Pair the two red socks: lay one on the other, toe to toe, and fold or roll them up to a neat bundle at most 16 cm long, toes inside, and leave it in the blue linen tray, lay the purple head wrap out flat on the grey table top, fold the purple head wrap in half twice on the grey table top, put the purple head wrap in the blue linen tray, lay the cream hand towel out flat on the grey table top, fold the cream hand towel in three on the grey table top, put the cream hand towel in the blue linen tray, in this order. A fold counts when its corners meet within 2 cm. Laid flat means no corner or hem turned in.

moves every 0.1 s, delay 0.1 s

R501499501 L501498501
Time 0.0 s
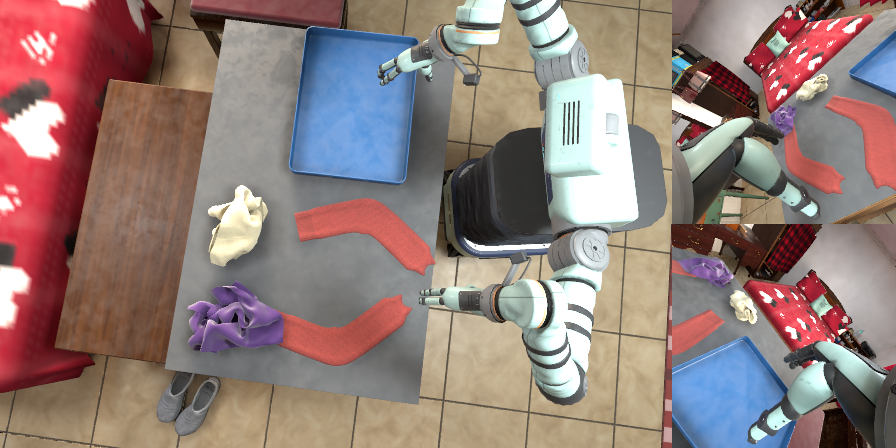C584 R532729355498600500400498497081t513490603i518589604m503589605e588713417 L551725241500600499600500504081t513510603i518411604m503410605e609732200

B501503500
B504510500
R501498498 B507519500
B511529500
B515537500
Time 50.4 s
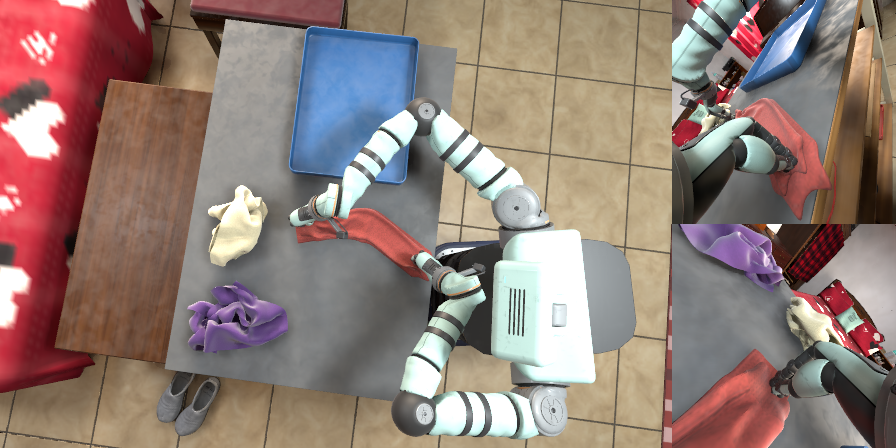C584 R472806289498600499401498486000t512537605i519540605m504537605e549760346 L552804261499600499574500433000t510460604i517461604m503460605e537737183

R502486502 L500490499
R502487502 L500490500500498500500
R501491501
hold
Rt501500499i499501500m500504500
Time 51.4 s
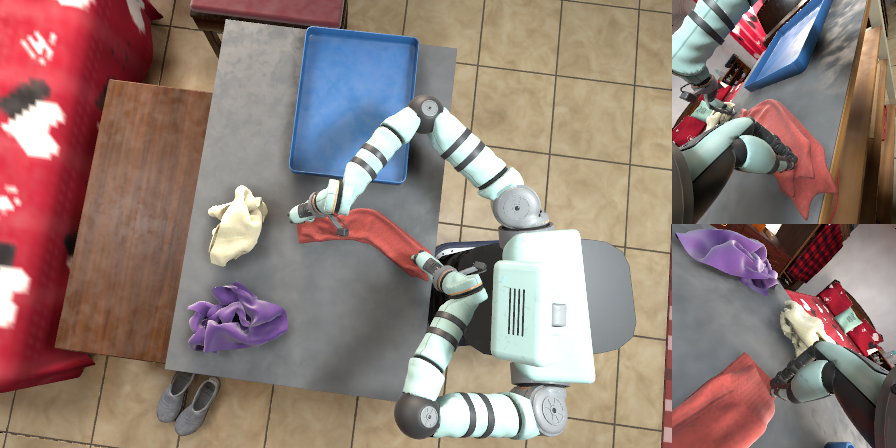C584 R473801290498600499401498486000t512534605i518541605m504541605e550758346 L552800261499600499576500435000t511461604i518459605m504458606e538734183

R503491505t501499500i500508502m500507501 Lt502509502i500493502m499494501
R505485511501499499500t502485500i501519502m500517501 L500498499500499500500t502519502i501484502m500486501
R507479516501497499500t502479500i501526501m500525501 L500497499t502521501i500476501m500478501
R508475521500496500500t501478500i500521500m500517500 L500497499500498501500t501519499m500485499
R508474523500496500500t500486499i500514498m500513499 L500497499i499487498m500488499
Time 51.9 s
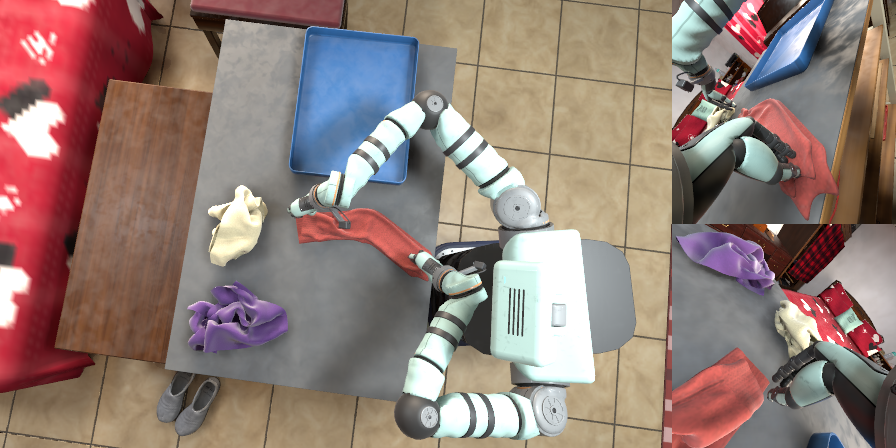C584 R474796295499600500401499484018t513525605i518554607m504555606e553755349 L552800261500600499576500435017t512476606i518446608m503446606e538734183

R509476524500496500500 L500498499500499500500i500494498m500495499
R510478525500496500500
R511480526501495499500 L501499499500498500500m500499500
R512482527501495499500 L501499500
R513483527500495500500 L501500500
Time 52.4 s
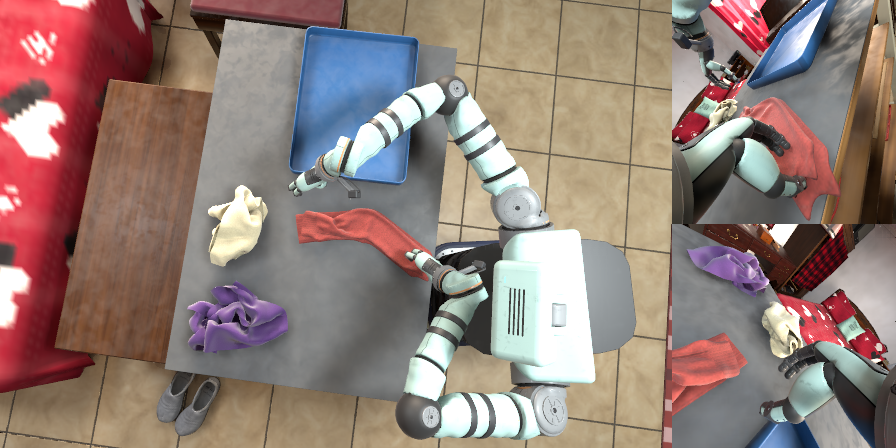C584 R479784309499600500403499475045t513511604i518568605m504568605e563750356 L551799260499600499578500438040t513487604i518434605m503435605e539733183

R514484527500495500500 L501502499
R514486527500495500500 L501503499501499500500
R514488526500496500500 L501503499
R513490524500496499500 L502503499
R510492517500497499500 L502502499
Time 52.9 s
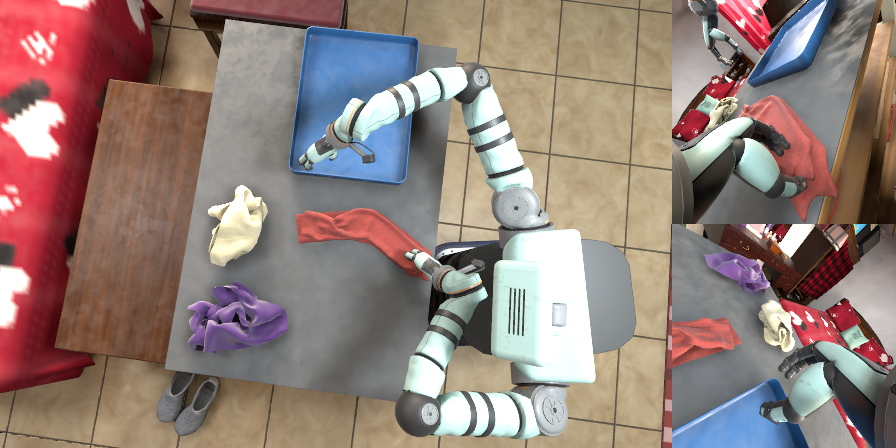C584 R486776324498600500406498467045t513511604i518568605m504568605e575746361 L551801261499600499579500439040t513487604i518434605m503435605e538734184

R506495511501498500500 L501501499
R503497504
R502497500500500500500
hold
hold
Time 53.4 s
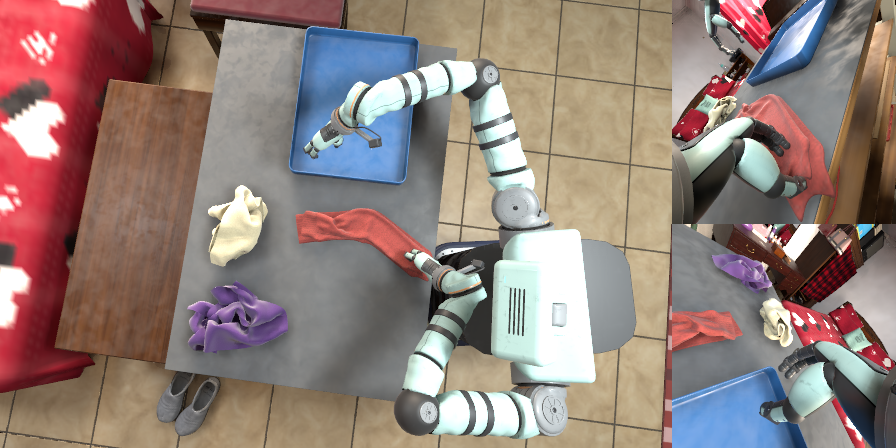C584 R488775330499600500407499463045t513511604i518568605m504568605e579745362 L551802260499600499579500439040t513487604i518434605m503435605e538735184

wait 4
R501498498
L501500499
hold
L501501499
L501501500
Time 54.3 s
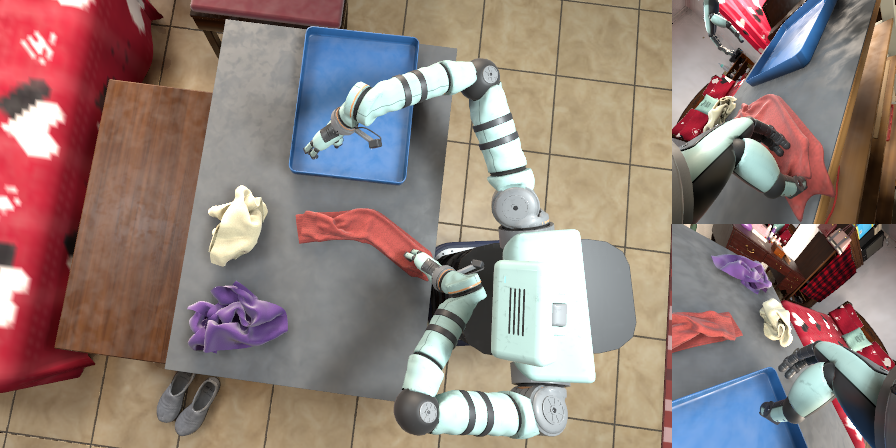C584 R488774330499600500407499463045t513511604i518568605m504568605e579745362 L551803260499600499579500439040t513487604i518434605m503435605e538735184

L501501500
L501501499
hold
L501501499
hold
Lm500499500
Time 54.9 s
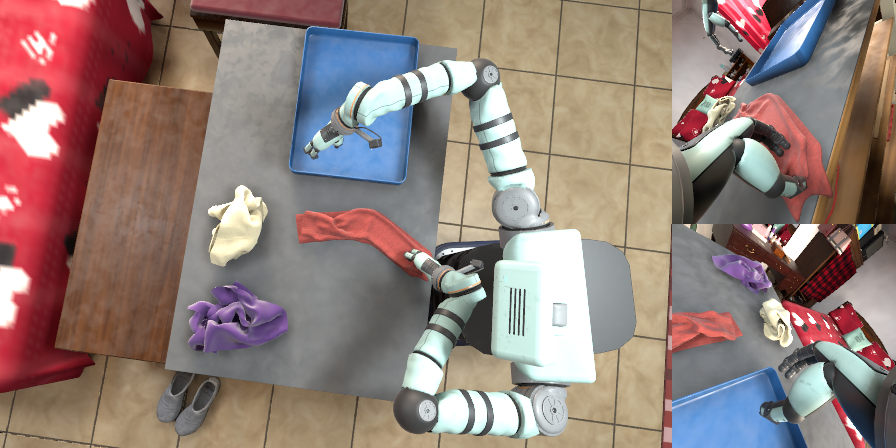C584 R488774330499600500407499463045t513511604i518568605m504568605e579745362 L551804261499600500579501439040t513487604i518434605m503435605e538736184

hold
L501500499
hold
Li499500500m500499501
Lt500497500i500503500m500502500
Lt500495500i500505500m500504500
L501501499m500505500
Lt500496500i500505500
Lt500496500i500505500m500504500
Li500505500m500504500
Lt500497500i500505500m500504500
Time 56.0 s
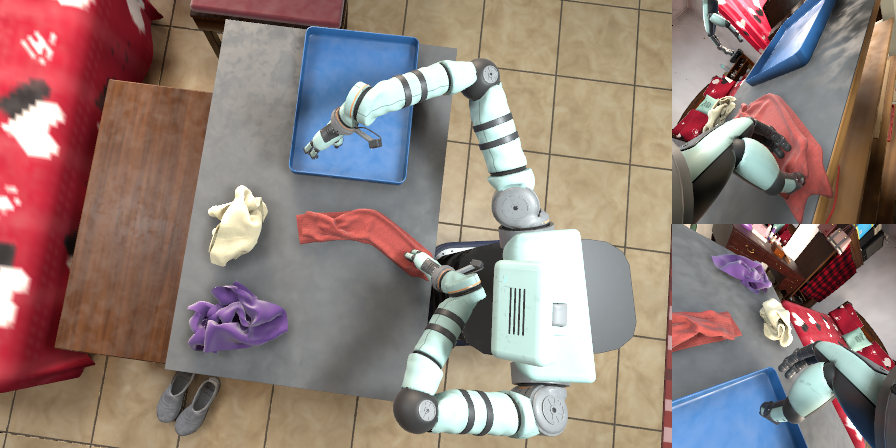C584 R488774330499600500407499463045t513511604i518568605m504568605e579745362 L551804261499600500579501439030t513482604i518439605m503439605e538736184

Lt500497500i500505500m500504500
Lt500496500i500505500m500504500
Li500506500m500504500
Lt500496500i500506500m500504500
Lt500496500i500506499m500504500
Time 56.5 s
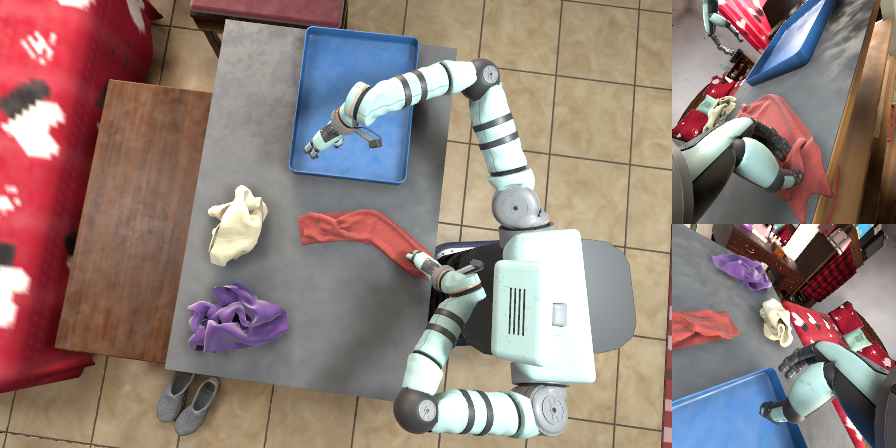C584 R488774330499600500407499463045t513511604i518568605m504568605e579745362 L551804261499600500579501439020t513477604i518444606m503445605e538736184

Lt500496500i500506499m500504500
Lt500496500i500506500m500504500
Lt500496500m500504500
Lt500496500i500505500m500504501
Lt500495500i500507500m500504501
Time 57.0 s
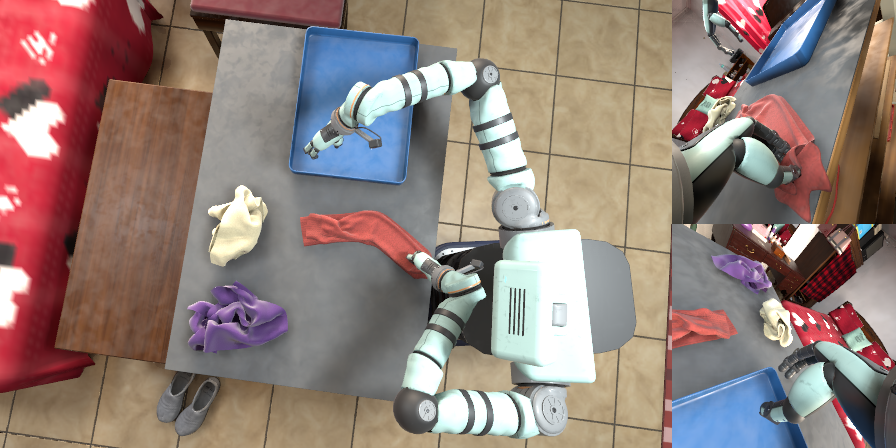C584 R488774330499600500407499463045t513511604i518568605m504568605e579745362 L551804261499600500579501439009t513473605i518451606m503450605e538736184

Lt500495500i500507499m500505500
Lt500494500i500507499m500506500
Lt500493500i500502499m500506500
Lt500497499m500506500
Lt500493498i499504499m500502499
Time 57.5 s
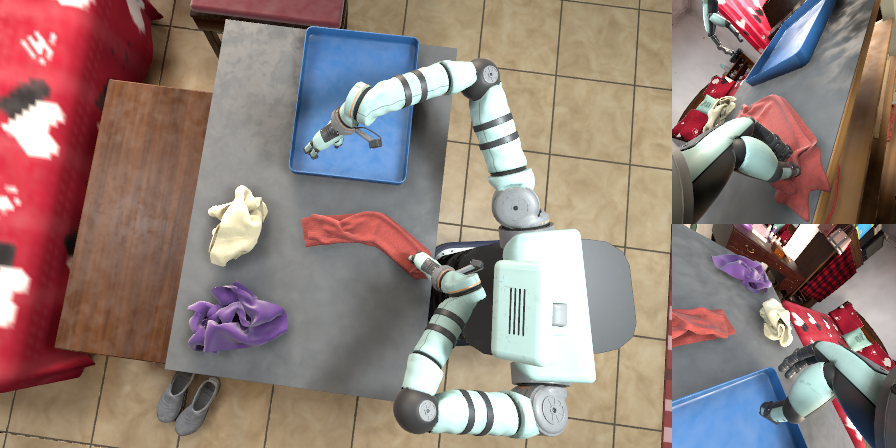C584 R488774330499600500407499463045t513511604i518568605m504568605e579745362 L551804261499600500579501439002t513471606i518455606m503457606e538736184

Lt501489497i499508498m500503498
Lt501484495i499510496m500503497
Lt501483495i499510496m501504498
hold
Lt502481494i498512496m501505498
L500498500t503473489i498517493m500508496
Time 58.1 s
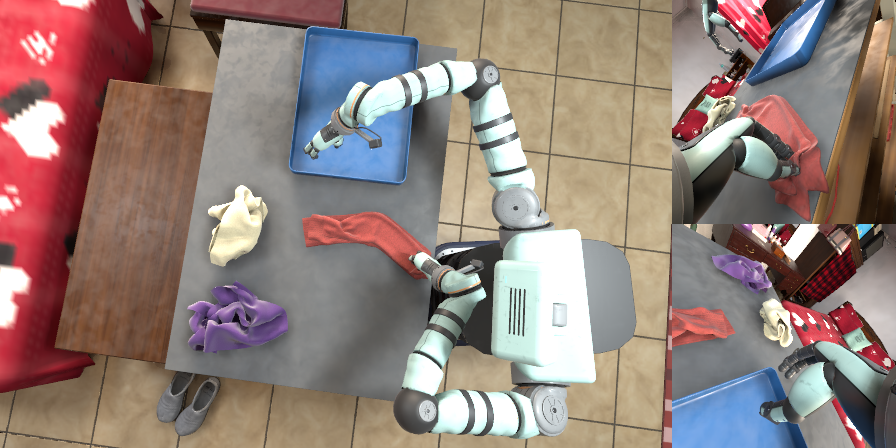C584 R488774330499600500407499463045t513511604i518568605m504568605e579745362 L551804261499600500579500439000t513470606i518456606m504457606e538736184

L499493501t504468485i497521490m500510495
L497486502499499500500t504468484
L495481503t504467484i498521489
R502498499 L494481504500498500500m503510495
L493482505501497500500
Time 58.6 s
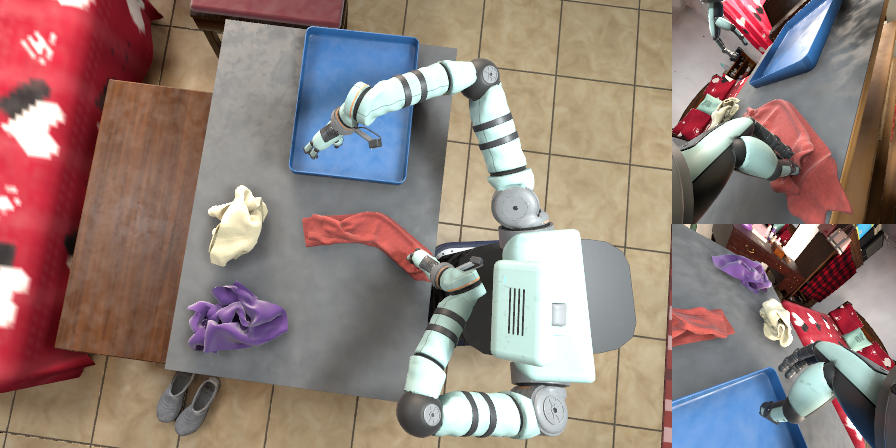C584 R488774330499600500407499463045t513511604i518568605m504568605e579745362 L549798262500600499580499440000t513469606i518457606m501459605e539732184

L492483506501497500500
L490483507501497500500
L490484507502496501500
L490485507502496501500
L490486508502496501500
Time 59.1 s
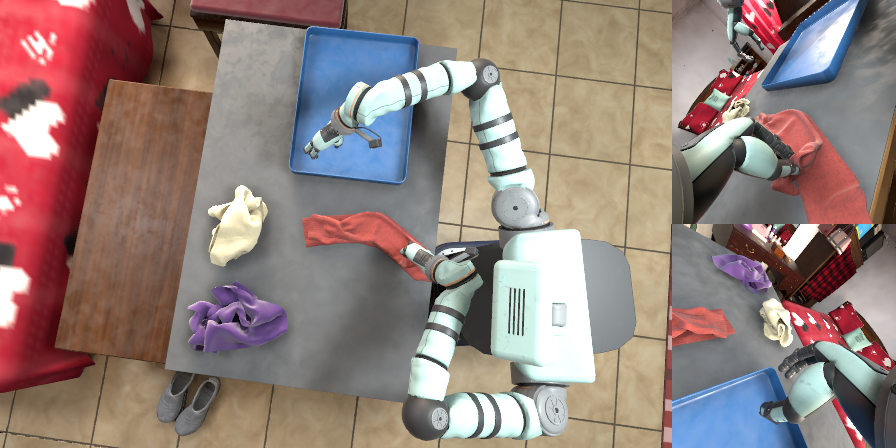C584 R488775330499600500407499463045t513511604i518568605m504568605e579745362 L544789266499600501584501446000t513469606i519457606m502459606e541728184

L489486508502495500500
L488487508502494500500
L488488508502495501500
L487489508502495501500i497521490
L487489508503494501500
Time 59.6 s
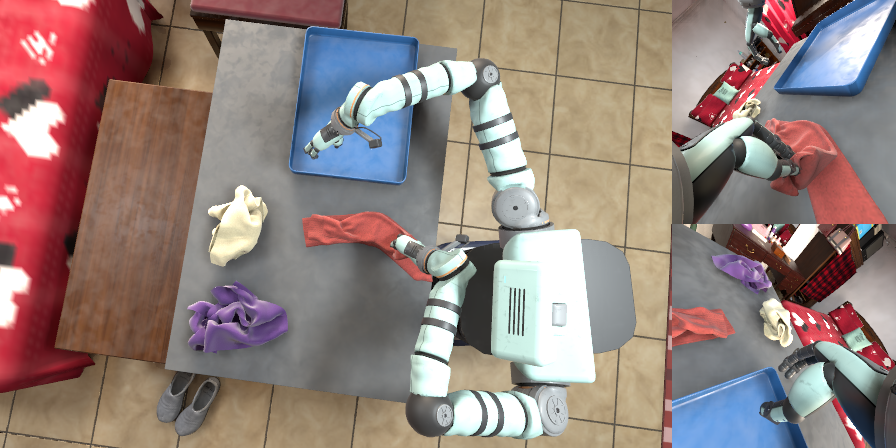C584 R488775330499600500407499463045t513511604i518568605m504568605e579745362 L536783271499600504589503454000t513469606i519457606m502459606e542725186

L487489508503494501500
L487490509502495501500
L487491509502495500500
L487491508502494500500
L486491507503494501500
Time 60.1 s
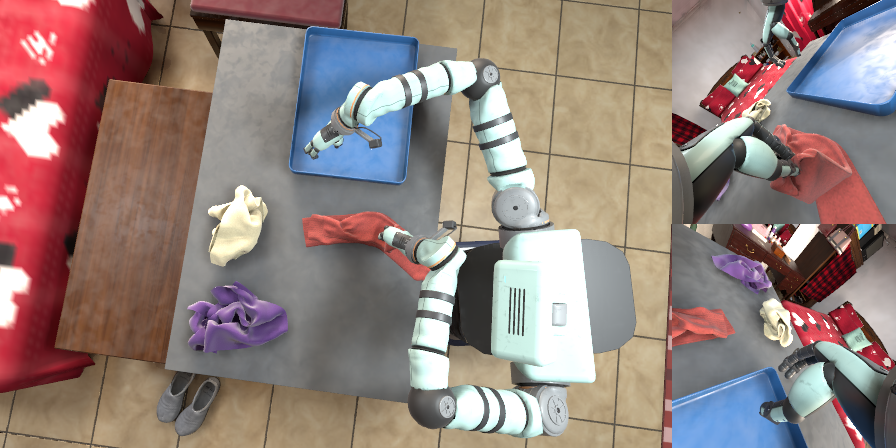C584 R488775330499600500407499463045t513511604i518568605m504568605e579745362 L528778276498600507593504464000t512470606i518457606m502459606e543725190

L485493507503494501500
L484495506503493501500
L483497505503493501500
L482501504503494501500
L482503503503493501500
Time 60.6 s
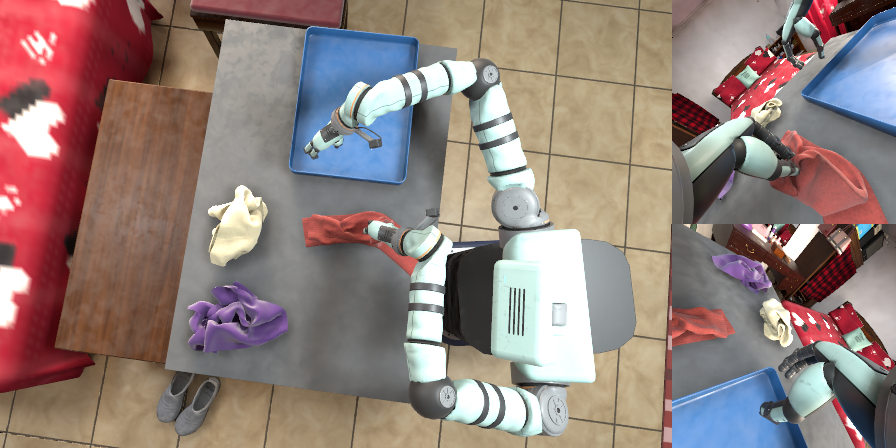C584 R488775330499600500407499463045t513511604i518568605m504568605e579745362 L519776280496599512597507476000t512470606i518457606m502459606e544726194

L484505502503493501500
L485506502503494502500
L484506501503494502500
L484507500503494501500
L484508500503494501500
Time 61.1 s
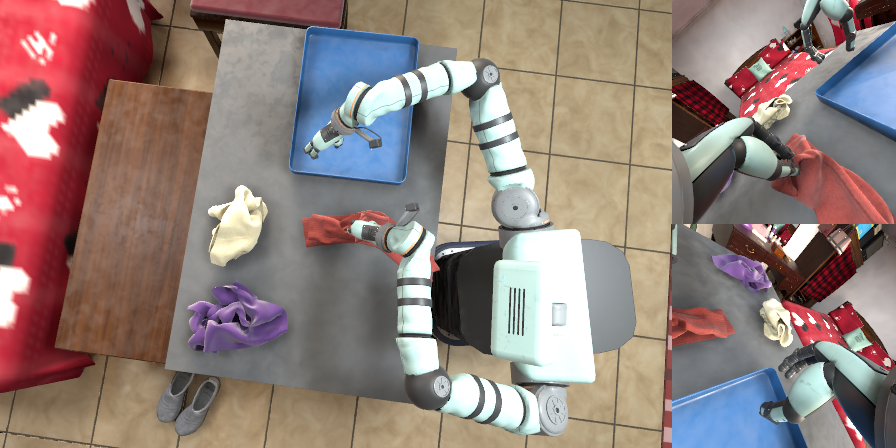C584 R488775330499600500407499463045t513511604i518568605m504568605e579745362 L509780281493598516599509489000t512470606i518457606m502459606e543730197

L484508500502495502500
L484508499501496502500
L486510499501496501500
L486510500502497501500
L486510499502497501500
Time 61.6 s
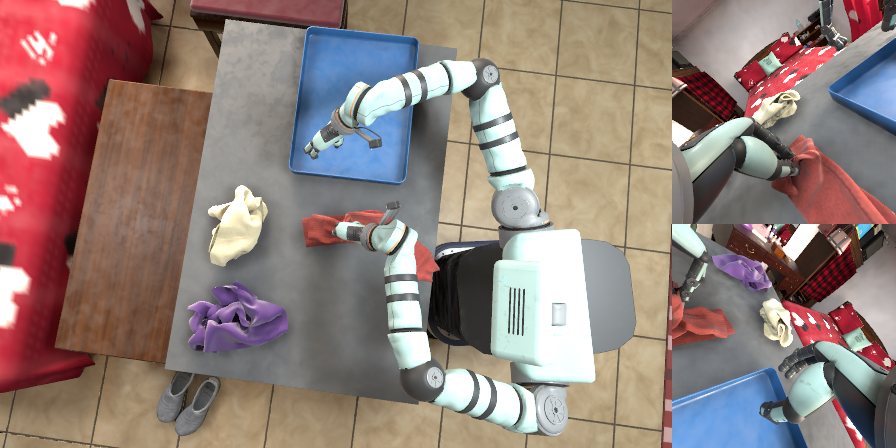C584 R488775330499600500407499463045t513511604i518568605m504568605e579745362 L499786282490598518599511498000t511470606i518457606m502459606e541735200

L487512499501497502500
L488513500501497502500
L489513499
L490512499500498501500
L491512499
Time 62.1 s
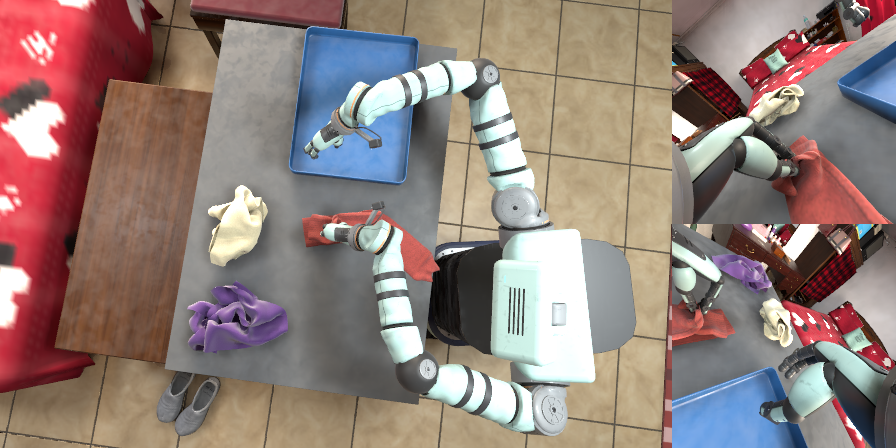C584 R488775330499600500407499463045t513511604i518568605m504568605e579745362 L492793282487597519599513503000t511470606i518457606m502459606e540742202

L492512498501499501500
L494509498
L497505499
L499501499
hold
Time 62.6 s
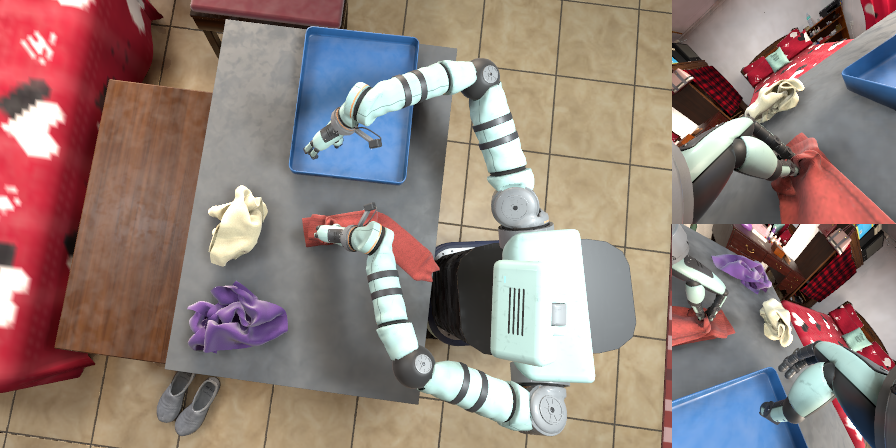C584 R488775330499600500407499463045t513511604i518568605m504568605e579745362 L488799282486597519599513504000t511470606i518457606m502459606e539746203

hold
hold
hold
L501498498
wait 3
Lt504470486i498518491m502508495
Lt503486494i500504497m501497498
Lt502505498i500488499m500485500
